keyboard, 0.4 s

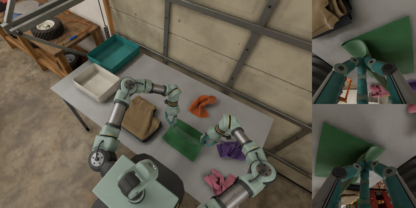R 293 1027 409, -35 93 -10, -57 -29 -77, 1, tips 0 -7 148, 7 5 147, -8 6 149. L 101 1033 547, 1 93 -36, 57 29 77, 0, tips 0 9 149, 6 -4 149, -3 -7 148. Base. Camera 1959, 0 83 56, 100 0 0

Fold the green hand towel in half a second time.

R> d15 f26 w19 k2 l1 x1 L> d15 f23 w18 e1 j2 z3
